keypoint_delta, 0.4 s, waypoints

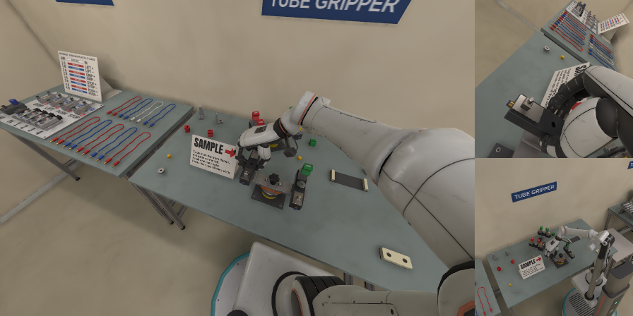R 54 490 389, -1 100 -3, -92 0 39, 32, tips 21 39 176, 33 91 178, 9 92 177, -14 61 79, -31 59 72. Base. Camera 643, 0 76 65, 100 0 0

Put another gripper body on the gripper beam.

R501510500489499505513500495t502527492i498485496m499489496r500500500l500500501 B500500500
